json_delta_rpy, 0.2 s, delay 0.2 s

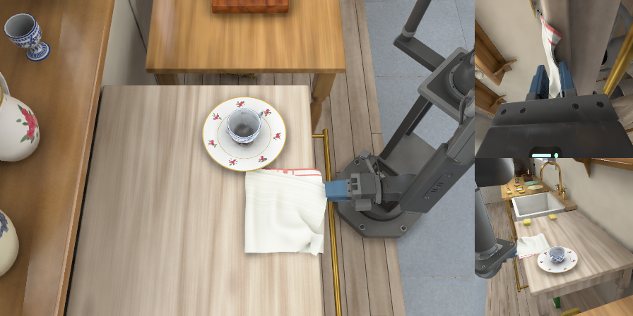R 463 -69 10, 69 -70 -17, -12 12 -98, 22. Camera 862 46 1039, -27 -30 -92, -72 70 -2

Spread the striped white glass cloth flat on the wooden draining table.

{"arm": {"grip": 0.00}}
